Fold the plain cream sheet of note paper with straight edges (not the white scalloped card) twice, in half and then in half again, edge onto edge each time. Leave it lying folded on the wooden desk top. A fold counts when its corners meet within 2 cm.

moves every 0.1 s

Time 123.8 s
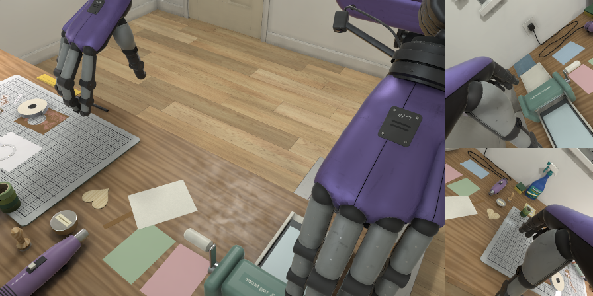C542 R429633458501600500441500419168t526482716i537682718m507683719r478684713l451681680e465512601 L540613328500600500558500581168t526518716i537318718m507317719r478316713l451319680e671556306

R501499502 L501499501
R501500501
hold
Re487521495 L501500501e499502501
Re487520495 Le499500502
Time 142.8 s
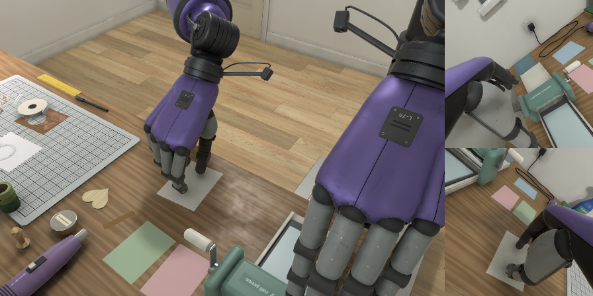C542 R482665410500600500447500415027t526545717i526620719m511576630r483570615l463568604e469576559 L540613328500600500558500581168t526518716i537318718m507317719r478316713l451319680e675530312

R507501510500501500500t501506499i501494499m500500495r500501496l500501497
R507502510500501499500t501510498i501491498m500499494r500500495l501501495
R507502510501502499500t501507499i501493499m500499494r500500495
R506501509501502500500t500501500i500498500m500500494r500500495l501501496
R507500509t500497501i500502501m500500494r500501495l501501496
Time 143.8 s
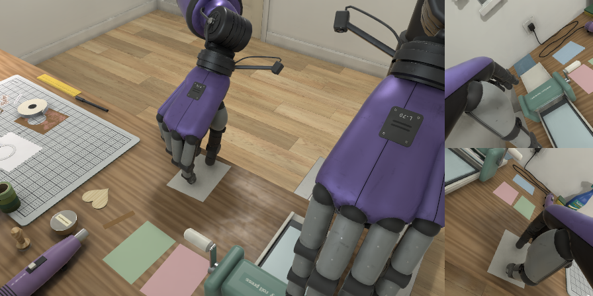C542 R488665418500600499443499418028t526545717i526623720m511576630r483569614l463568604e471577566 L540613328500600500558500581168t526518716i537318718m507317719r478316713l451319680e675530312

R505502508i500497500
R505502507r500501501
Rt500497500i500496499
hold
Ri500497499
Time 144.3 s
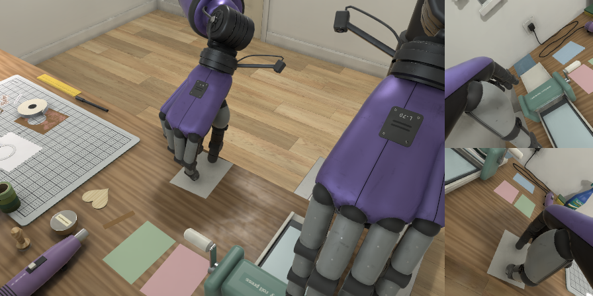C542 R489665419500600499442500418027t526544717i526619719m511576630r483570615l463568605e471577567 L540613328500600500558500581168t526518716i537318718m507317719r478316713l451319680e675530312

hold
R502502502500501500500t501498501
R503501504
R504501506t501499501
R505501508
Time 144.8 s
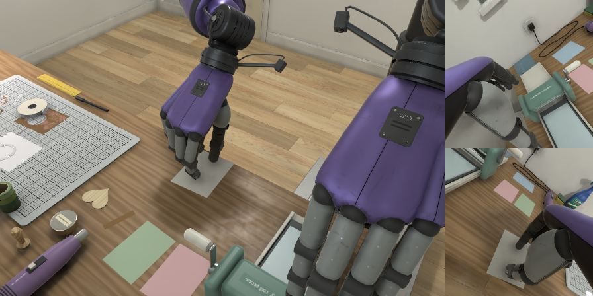C542 R489665421500600499442500419026t527545718i526619719m511576630r483570615l463568605e472577567 L540613328500600500558500581168t526518716i537318718m507317719r478316713l451319680e676530312

R506501509i500500501
R507501509501500500500
R507501509
R507501510t500500499
R507502511t500501499i500498499
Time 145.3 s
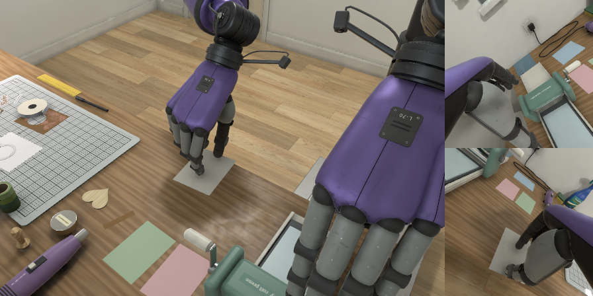C542 R492665425500600500441500419028t527543718i526620720m511576630r483570615l463568605e472576570 L540613328500600500558500581168t526518716i537318718m507317719r478316713l451319680e675530312

R507501511
R507501511501500499500
R507501510
R506501510
R506501509502500500500
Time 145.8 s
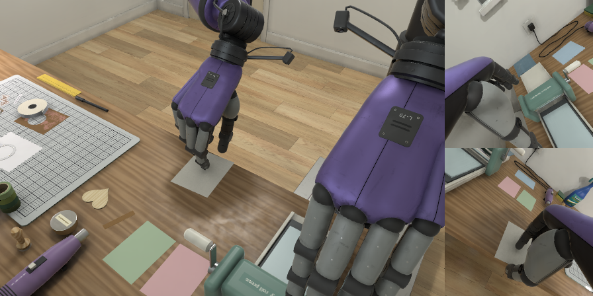C542 R495665430501600500441500419027t527544717i527619719m511576630r483570615l463568605e473575574 L540613328500600500558500581168t526518716i537318718m507317719r478316713l451319680e675530312

R506501509
R506501508
R505501507501500499500i499498500
R503501505
hold
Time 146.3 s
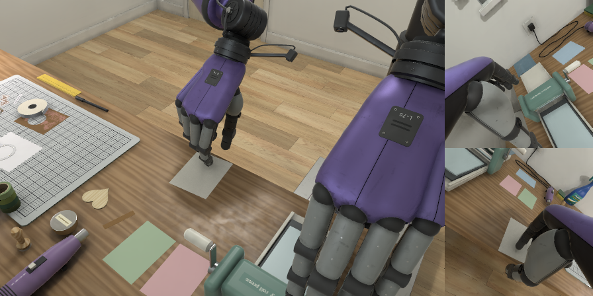C542 R497665432501600500441501419027t527544717i526619719m511576630r483570615l463568605e473574576 L540613328500600500558500581168t526518716i537318718m507317719r478316713l451319680e676530312

hold
Lt501500500i500499500
Lt530485504i501488495m500494500r500499500
Lt583433493i504465482m500471495r499486496l498497498
Lt602381463i508438460m500446483r496462484l493489493
Lt563350428i508444458m501432467r494454477l486477482
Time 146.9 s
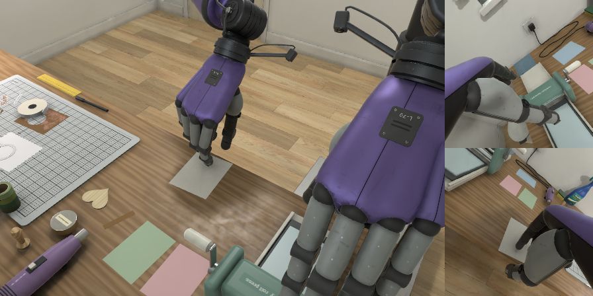C542 R497665432501600501441501419027t527544717i526619720m511576630r483570615l463568605e473574576 L540613328500600500558500582143t612455709i541286703m507285714r477298707l449318679e676530312

Lt489365422i506466470m501455473r494461476l483471475
Lt460418451i502490489m501479483r495469475l486473473
Lt471470483i501497496m500489489l492485483
Ri500498499 Lt486492497i501492490r498489488
L500499502
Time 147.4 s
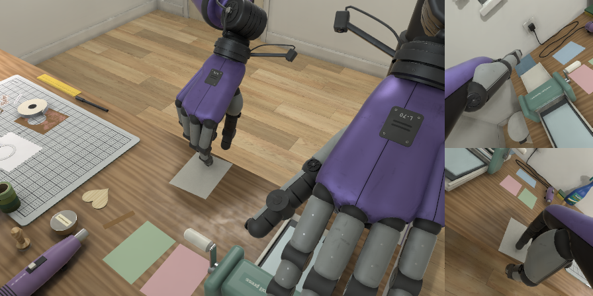C542 R497665432501600501441501419027t527544717i526619719m511576630r483570615l463568605e473574576 L540613328500600500558500581048t601321631i546258681m508233680r469248673l431289654e676530312

R501499503499500501500 L500499509500502500500l499496495
R502497503498500503500i500499500 L500499516500504500500m500499499r500499499
R502496503496500504500i500500501 L501499522500506500500
R503496503496500504500i500501500 L501499523500506500500
R502498503495500504500i500501500 L500501524500506500500l499497496
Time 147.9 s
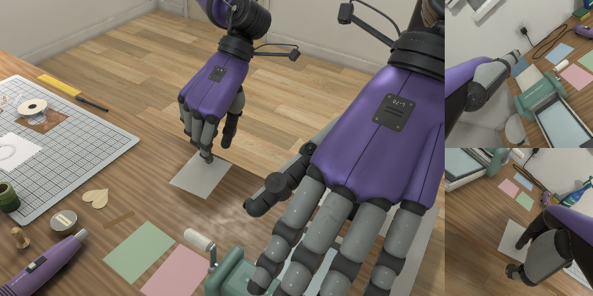C542 R497663433496600496442494419027t527544717i526619719m511576630r483570615l463568605e475574579 L540613336500600500564500577049t597318630i546254676m508231678r469246670l431287653e675531312

R502500504495500504500 L499502524500507499500e493501502
R502501504494500504500 L499501526500508499500
R503501504494500504500 L498499527501508500500
R503501504494500505500 L499500527501508500500
R503502505494500505500 L499502527501508500500
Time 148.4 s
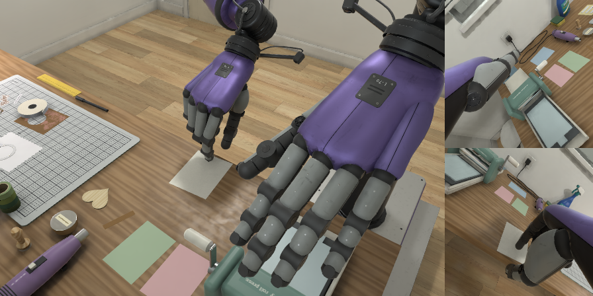C542 R498663434489598485443481420027t527544717i527619719m511576630r483570615l463568605e479575586 L539613349500600499574500567049t597318630i546254676m508231678r469246670l431287652e673531313

R503502505493500505500 L499503528501508500500e493502503
R503502505493500505500 L499503529501508500500
R503503505493500505500 L499503528500509500500
R503504505493500505500 L500503527501510500500
R503504505492500505500 L499504525501510500500
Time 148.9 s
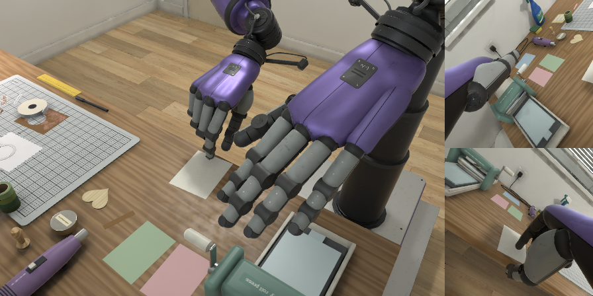C542 R498664435480594473446466423027t527544717i527619719m511576630r483570615l463568605e485576593 L538615363500600499585500553049t597318630i546254676m508231678r469246670l431287652e669532315

R503503506492500506500e511509503 L499504524501509500500
R504504506492500506500 L499506524501509500500
R504504505492501506500 L499508523501510500500e498503502
R503505505492501506500 L498512522501510501500
R503504504492500506500 L498515522501510501500
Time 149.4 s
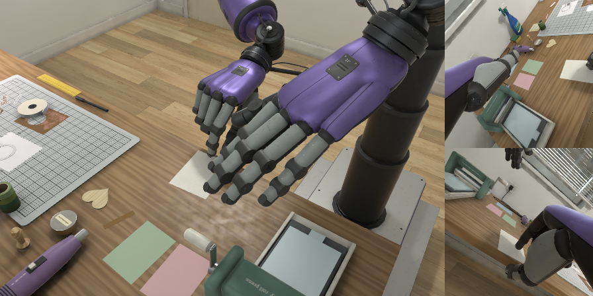C542 R499665436470586459450449430027t527544717i527619719m511576630r483570615l463568605e493578598 L537620375501600499593499536049t597318630i546254676m508231678r469246670l431287652e667533316

R503506505493500505500 L499521522501511501500
R502505505493501505500 L498524521501511501500e500511503
R503505505492501506500 L498527520501510501500
R503505505492501506500 L498529519501510502500
R503505505493500505500 L498530517501509502500e500515506
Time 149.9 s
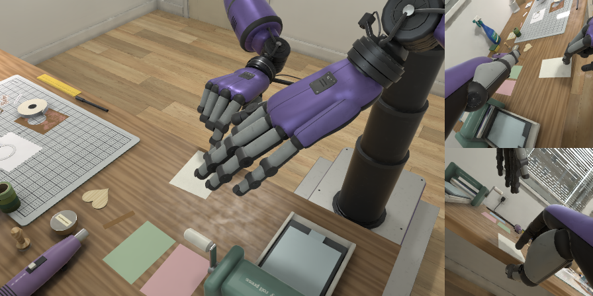C542 R500667438462575447457434438027t527544717i527619719m511576630r483570615l463568605e500582601 L535633386502600499599498515049t597318630i546254676m508231678r469246670l431287652e664539319

R502504505493500505500 L499530515501508502500
R501505505493501505500 L499528513501506502500
R503506505493501505500 L501527513501505502500
R503505503493501505500 L500525511500504502500e500515506
R502505503494501505500 L500524510499504502500
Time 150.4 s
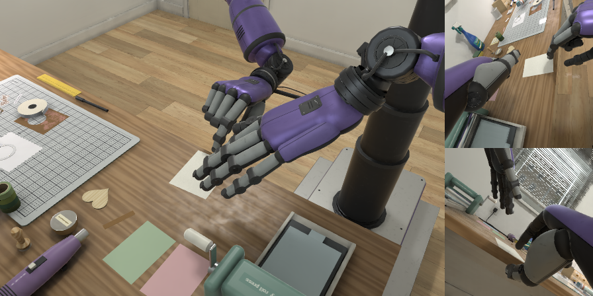C542 R502668439455563437464422449027t527544717i527619719m511576630r483570615l463568605e506587600 L535649393502600499600498502049t597318630i546254676m508231678r469246670l431287652e663546322

R501505503494500505500 L500524509499503503500
R501504504494500504500 L501524509499503503500
R502504503494500504500 L502523508498502503500e500515508
R502504502495501504500 L501523508497502503500
R501504502495501504500 L500521507497502503500
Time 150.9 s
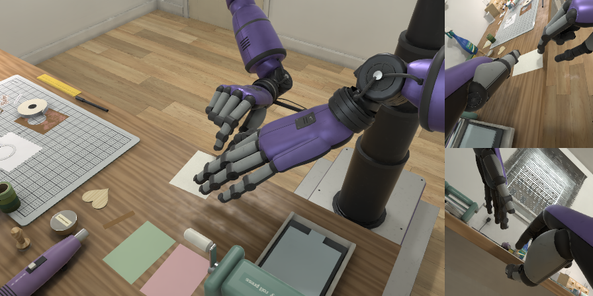C542 R502670440450550430471413459027t527544717i527619719m511576630r483570615l463568605e510592596 L534662397498600496600502496049t597318630i546254676m508231678r469246670l431287652e662554326

R501504502496500503500 L501521507498502502500
R502504503496500503500 L502519505498501503500
R501503502496501503500 L502519506497501503500
R502503502496501503500 L502517505e500512507
R501502502497501502500 L502515504498500502500
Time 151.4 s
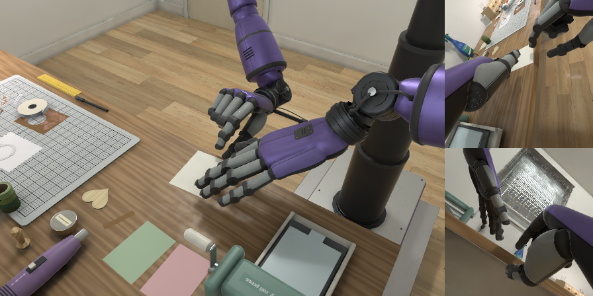C542 R503671441447540425477408467027t527544717i527619719m511576630r483570615l463568605e514596592 L534672400495600492600505493049t597318630i546254676m508231678r469246670l431287652e663562331

R500501502499500501500 L501508502
hold
R501499500
hold
hold
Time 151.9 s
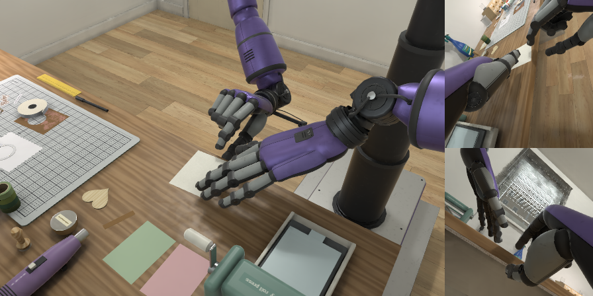C542 R503671441446539425478408468027t527544717i527619719m511576630r483570615l463568605e514597592 L534674400493599491600506493049t597318630i546254676m508231678r469246670l431287652e664565332

hold
R501499501
L501499501
R501499501
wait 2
L502500504500499499500
L502500506501497498500
L502500508502496498500
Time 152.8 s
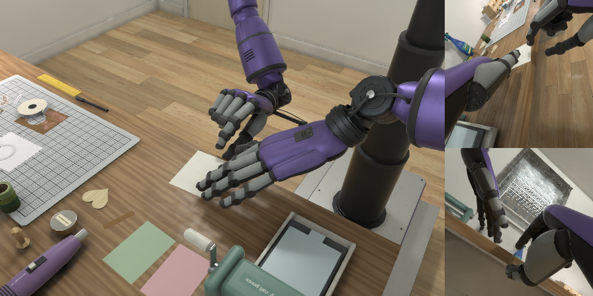C542 R503671441446539425478408468027t527544717i527619719m511576630r483570615l463568605e514597592 L535674401495600492600505496049t597318630i546254676m508231678r469246670l431287652e663565333

L502500507502496498500
L503500508502497498500
L503500507502497498500
L502500506501498498500
L501500504501499499500
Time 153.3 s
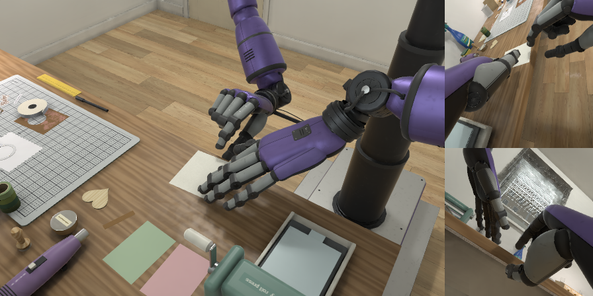C542 R503671441446539425478408468027t527544717i527619719m511576630r483570615l463568605e514597592 L536675405499600495600501502049t597318630i546254676m508231678r469246670l431287652e662567335

L501500502
L501502501e496497500
L501504502
L500504502
L501503502
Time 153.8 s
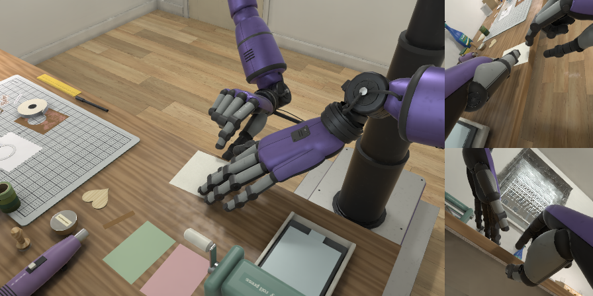C542 R503671441446539425478408468027t527544717i527619719m511576630r483570615l463568605e514597592 L536676405499600496600501502049t597318630i546254676m508231678r469246670l431287652e662567335

hold
hold
hold
hold
L501500501
L501501501m500501501
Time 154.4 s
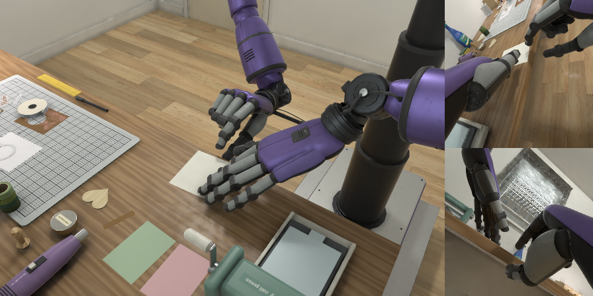C542 R503671441446539425478408468027t527544717i527619719m511576630r483570615l463568605e514597592 L536677405499600496600501502049t597318630i546254676m508231678r469246670l431287652e662568335

L501502501
Li501495493
Li501494491
Li501493490
L501501501i501495492
Li500500499m500502502
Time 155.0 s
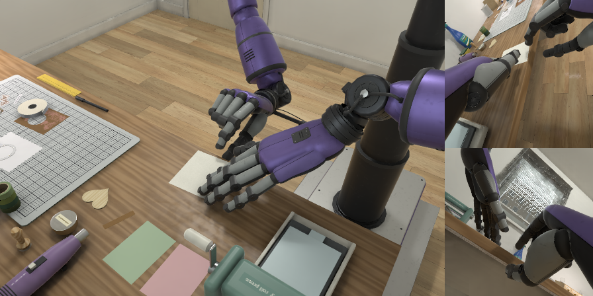C542 R503671441446539425478408468027t527544717i527619719m511576630r483570615l463568605e514597592 L536677405498600496600502502050t597318630i546252674m507231677r469246670l431287652e663569335

L502501502
L503501502500501498500i500501500
L504502503500502498500i501493491m500501502
L504502504500503498500i502492489
L505502505499503498500i502492488m501500500
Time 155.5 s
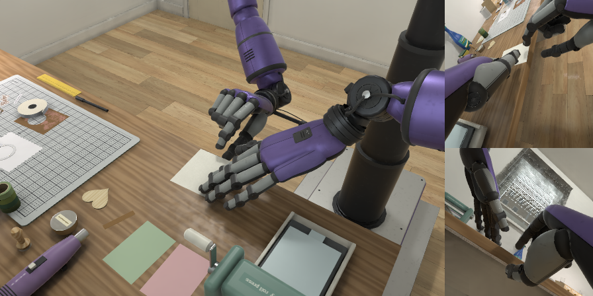C542 R503671441446539425478408468027t527544717i527619719m511576630r483570615l463568605e514597592 L536677406498600496600502500051t597318630i546252674m507231678r469246670l431287652e663569335

L504501505499503498500i500499498
L504501505500503498500i500499497m501502502
L504501505500504498500i500500501
L504500504i500499499
L504501504500503498500m501503503
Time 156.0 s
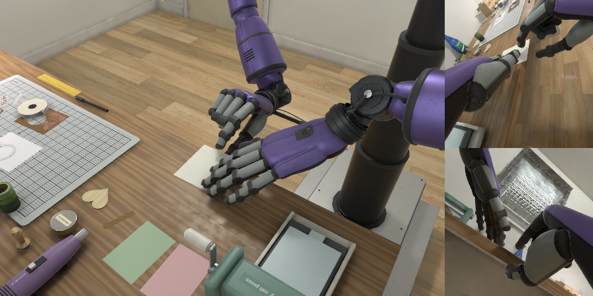C542 R503671441446539425478408468027t527544717i527619719m511576630r483570615l463568605e514597592 L538677408497600495600502495052t597318630i547249669m507231677r469246670l431287652e663568335

L503501504500503498500m501503503
L503501503m501503504
L503501502501501498500
Lm502503504
hold
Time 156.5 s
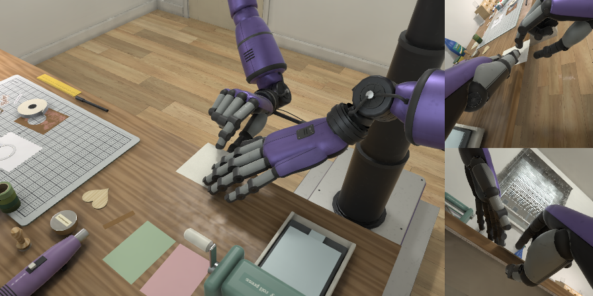C542 R503671441446539425478408468027t527544717i527619719m511576630r483570615l463568605e514597592 L539677409497600496600503492052t597318630i547249670m508231678r469246670l431287652e664567334

hold
R499498500t500503500i500497500
R498497498499500500500t499511500i500490500
R497496497i500489500 Lm501504504
R497496497499501501500t500502500i500498500
R497496497t501512497i501488497m499500496r500500497l501501497
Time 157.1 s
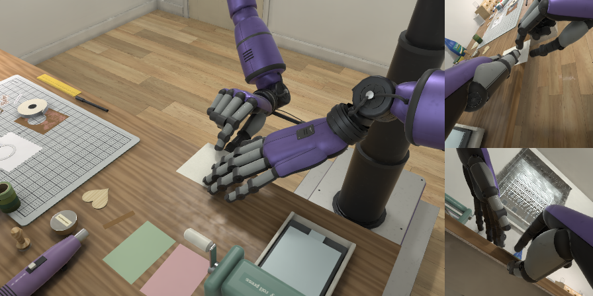C542 R502670440446538425478407469013t526554717i527610719m511576630r483570615l463568605e514597591 L539677409497600496600503492051t597318630i547249670m508232678r469246670l431287652e664567334

R498496497t501499500i500499500m499500500r500500501l501500500
Rt501510498i501489498m500500498r500500498l500500498 Lm501503504
Rt502518495i503482494m500500495r500501495l500500496
R500499501t500499500i500501500m500500501r500500501l500500501
Rt500503500i500498500m500500499r500500499l501500499 L501502501
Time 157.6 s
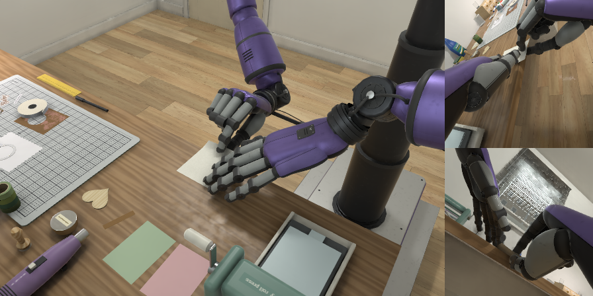C542 R501669439445537425478407469000t528568714i529594715m511576625r483571611l462569601e513597591 L539677409497600496600503492051t597318630i547249670m508232679r469246670l431287652e664567334

Rt498488504i497514505m500500504r500500504l501500503
Rm500500502
Rt499493502 Lm500503503
Ri500502500
hold
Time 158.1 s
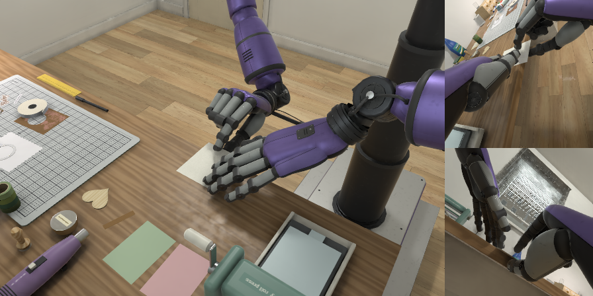C542 R501669439445537425478407470009t526556718i527607720m511576630r483571615l463569604e513597591 L538677409497600496600503492051t597318630i547249670m508232678r469246670l431287652e664568334

Rt501506500i501494500
Rt500506500i500495500
Ri500495500
Rt500505500i501494500
Rt500504500
